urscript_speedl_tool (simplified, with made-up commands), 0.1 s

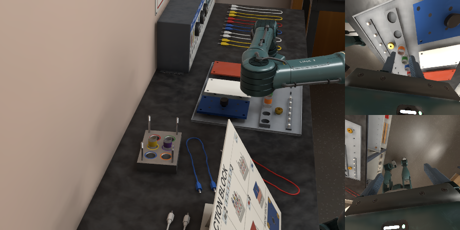R 781 562 1644, 0 100 0, 94 0 35, 110. L 317 782 1466, 14 98 16, -75 0 66, 37. Base. Camera 889, 1 52 85, 100 -2 0

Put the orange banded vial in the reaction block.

right: speedl(in_tool([0.000, 0.000, 0.000, 0.00, 0.00, 0.00]), a=5)
right: rq_move(0)
left: speedl(in_tool([-0.007, -0.006, 0.002, 0.00, 0.00, 0.00]), a=5)
left: rq_move(169)
set_base([0.000, 0.000, 0.00])
